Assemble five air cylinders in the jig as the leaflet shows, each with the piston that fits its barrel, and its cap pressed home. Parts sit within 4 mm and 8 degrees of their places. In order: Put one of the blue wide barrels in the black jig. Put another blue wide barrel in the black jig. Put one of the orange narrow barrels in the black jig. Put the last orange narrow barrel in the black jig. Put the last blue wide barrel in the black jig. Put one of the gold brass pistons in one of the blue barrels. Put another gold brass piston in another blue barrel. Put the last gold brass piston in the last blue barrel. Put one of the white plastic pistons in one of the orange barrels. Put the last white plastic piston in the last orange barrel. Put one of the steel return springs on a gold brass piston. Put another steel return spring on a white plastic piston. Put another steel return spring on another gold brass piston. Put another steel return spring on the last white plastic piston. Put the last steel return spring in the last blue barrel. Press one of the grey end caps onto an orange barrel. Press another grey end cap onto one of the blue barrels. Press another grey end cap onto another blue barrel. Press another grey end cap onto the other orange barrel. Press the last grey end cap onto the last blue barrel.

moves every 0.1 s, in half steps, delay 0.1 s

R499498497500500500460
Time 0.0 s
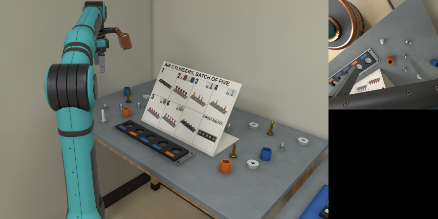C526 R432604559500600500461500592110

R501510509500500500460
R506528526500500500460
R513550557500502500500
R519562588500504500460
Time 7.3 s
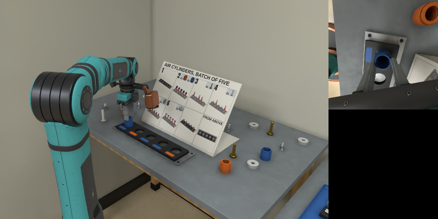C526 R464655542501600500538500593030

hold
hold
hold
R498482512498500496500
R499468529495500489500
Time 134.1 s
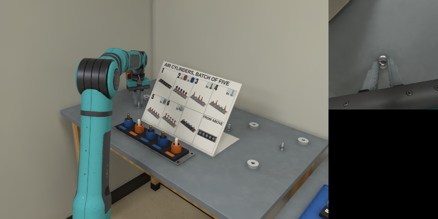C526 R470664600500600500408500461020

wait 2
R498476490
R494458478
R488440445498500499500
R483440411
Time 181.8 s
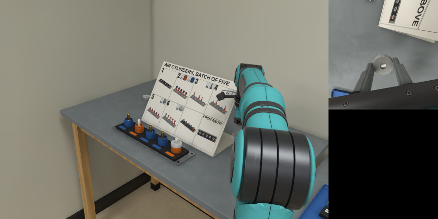C526 R567642481496600501527500596041

R359494529498502501500
R364496541
R367500551499502498500
R371504557
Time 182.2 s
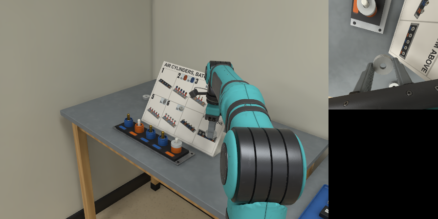C526 R544642485497600500529500596041

R371506559499502498500
R371508559
R369510558499502498500
R371512556
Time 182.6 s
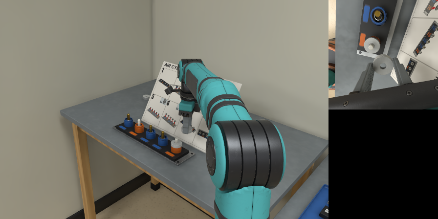C526 R522643495499600500529500596041

R388516545
R415520535500500500500
R450516520
hold
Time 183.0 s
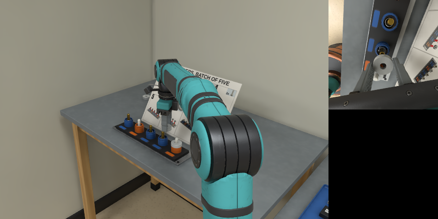C526 R504646503500600500530500595041

hold
hold
R497512499
R497528499
R496542499
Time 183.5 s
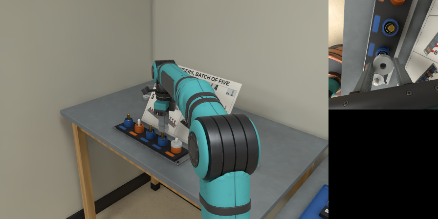C526 R503647504500600500530500595041

R497546499
R497544499
R497542499
R499528498
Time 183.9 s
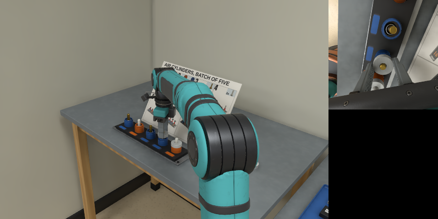C526 R502655504500600500530500595041

R499518498
R500506500
R497494499
R497484499
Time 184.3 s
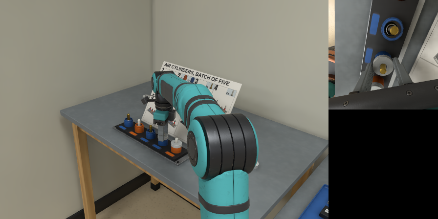C526 R502658504500600499530501595042

hold
hold
hold
hold
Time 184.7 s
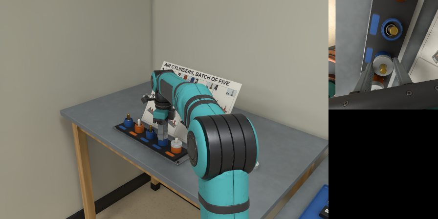C526 R502656504500600500530500595041

R499502498
R499508498
R499510498
R499504498500500500515
hold
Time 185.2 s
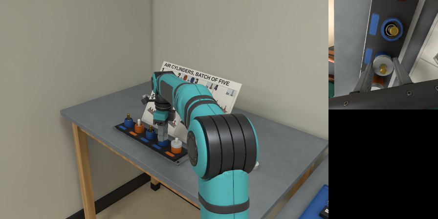C526 R502658504500600500530500595043

hold
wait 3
R499472496
R500450494
R515434487
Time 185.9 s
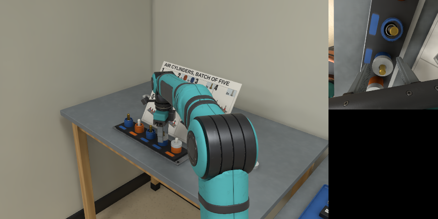C526 R502658504500600499530501595056

R534442475
R564458457
R590470441500502500500
R610482428
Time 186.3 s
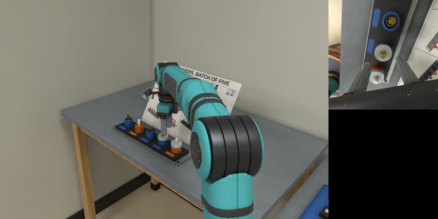C526 R507648501500600500530500595056

R619492423
R620502422
R621506424
R621508426
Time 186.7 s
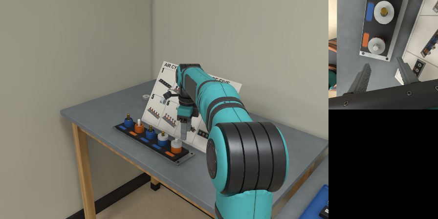C526 R526646489499600500530500595056

R624512429
R627518439
R631524450
R633530468
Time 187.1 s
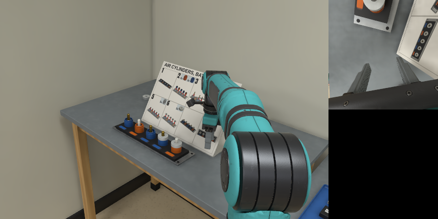C526 R547649477499600500530500595056

R634534485
R631538496
R627542504
R606544504
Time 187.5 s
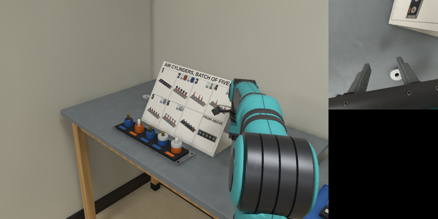C526 R569654474499600500530501595056

R578542502
R544528499
hold
hold
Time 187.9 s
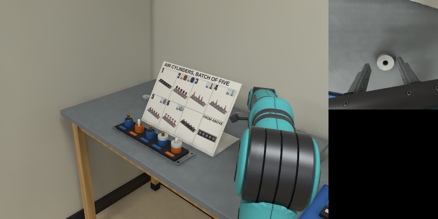C526 R584662474499600500530501595056

R500498500
hold
hold
hold
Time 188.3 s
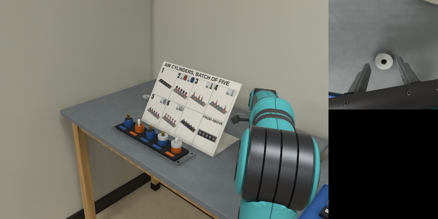C526 R585662475500600500530500595056

R501502497
R503508497
R503518497
R501524497
R501526497
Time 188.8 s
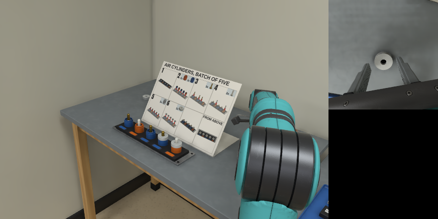C526 R586664474500600500531500595056

R501524497
R501514497
R499506498
hold
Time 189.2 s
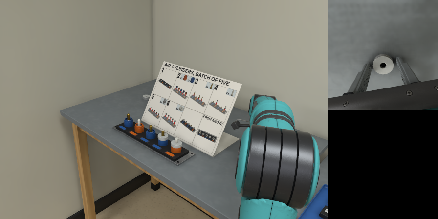C526 R586668474500600500531501595056

R499498498502500499476
R499496498
hold
hold
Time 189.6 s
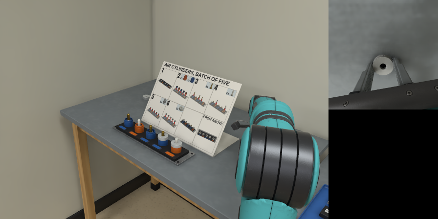C526 R586669475500600500531500595041

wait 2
R498478492
R495460485
R490446461
R486446435500502500500
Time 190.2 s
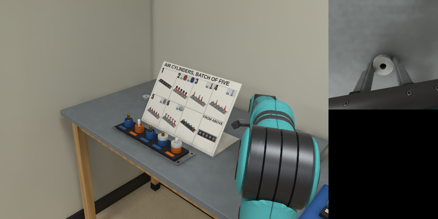C526 R586666474500600500531500595041

R481448407500506500500
R477448390
R476448382498508501500
R473450380498506501500
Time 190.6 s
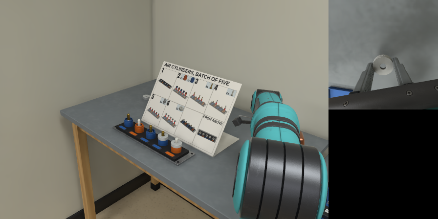C526 R583657461500600501533499594041

R473452380498508501500
R472454383
R474458398500506500500
R478462423
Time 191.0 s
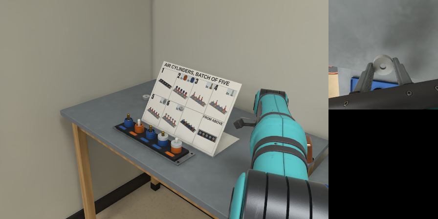C526 R579650441500600500537500593041

R486476454
R494486479
hold
hold
